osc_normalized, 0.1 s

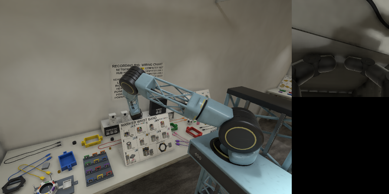R 145 -601 810, -23 25 -94, -92 -36 13, 12, tips 0 -19 157, 30 124 157, 0 17 160, -30 124 158. Base. Camera 591 241 1636, -42 -82 -39, -90 44 5

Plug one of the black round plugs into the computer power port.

[0.000, 0.013, -0.003, 0.000, 0.000, 0.000, 0.79, 0.000, 0.000, 0.000, 0.000, 0.000, 0.000, 0.000, 0.000, 0.000, 0.000, 0.000, 0.000, 0.000, 0.000, 0.000]
